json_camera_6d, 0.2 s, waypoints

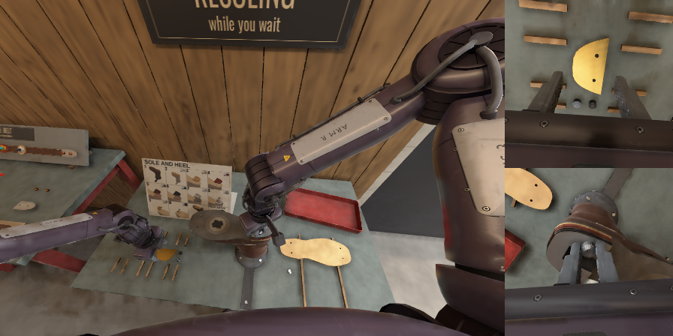R 22 200 536, 0 68 74, -86 37 -34, 16. L -383 342 696, 0 68 74, 10 -73 67, 62. Base. Camera 801, 0 -68 -74
{"right": {"position": [0.022, 0.200, 0.536], "rotation": [0.502, 0.637, -0.585, -0.865, 0.369, -0.340], "gripper": 0.016}, "left": {"position": [-0.383, 0.342, 0.696], "rotation": [-0.995, -0.073, 0.062, 0.096, -0.732, 0.675], "gripper": 0.062}, "base": [0.000, 0.000, 0.000]}

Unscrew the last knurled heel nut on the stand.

{"right": {"position": [0.023, 0.201, 0.537], "rotation": [0.840, 0.399, -0.367, -0.542, 0.618, -0.569], "gripper": 0.000}, "left": {"position": [-0.382, 0.342, 0.696], "rotation": [-0.995, -0.070, 0.069, 0.098, -0.734, 0.672], "gripper": 0.062}, "base": [0.000, 0.000, 0.000]}
